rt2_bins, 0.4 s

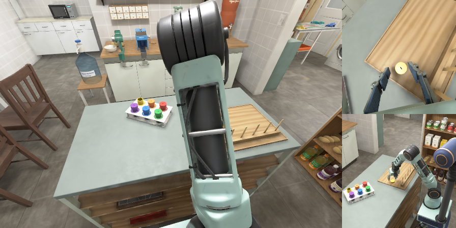R 510 -210 67, 31 -31 -90, -70 -71 0, 62. Base. Camera 1 116 643, 72 -17 -67, -23 -97 0

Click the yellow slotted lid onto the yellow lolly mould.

0 129 124 110 128 128 128 141 128 128 128
